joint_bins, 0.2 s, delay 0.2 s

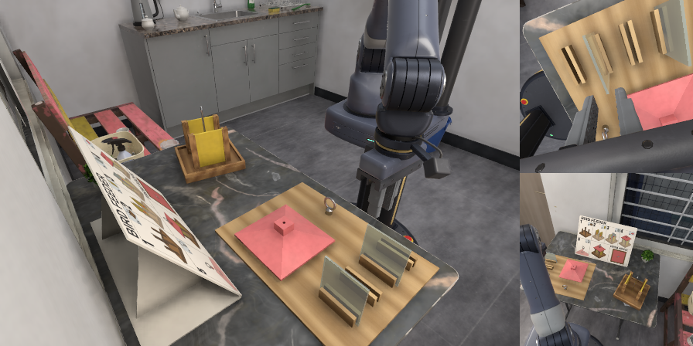R joints -33 46 77 0 58 -49, 486 276 171, 0 -1 -100, 99 -14 0, 24. Torso joints 528. Base. Camera 925 451 545, -54 -62 -57, -74 68 -4

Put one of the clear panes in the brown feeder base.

126 134 127 128 123 128 55 128 128 128 128
